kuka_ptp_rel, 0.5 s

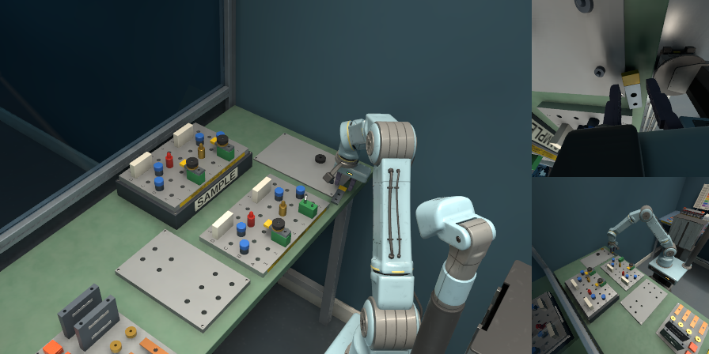R joints 53 36 4 95 -9 52 13, 427 -418 898, 13 -1 -99, -98 -17 -13, 33. Torso joints 449. Base. Camera -135 823 2070, 42 -63 -66, -81 -58 4

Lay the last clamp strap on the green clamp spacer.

PTP_REL {A1 0.11, A2 1.20, A3 0.03, A4 1.01, A5 0.93, A6 -2.62, A7 0.39}
GRIP(16.0)
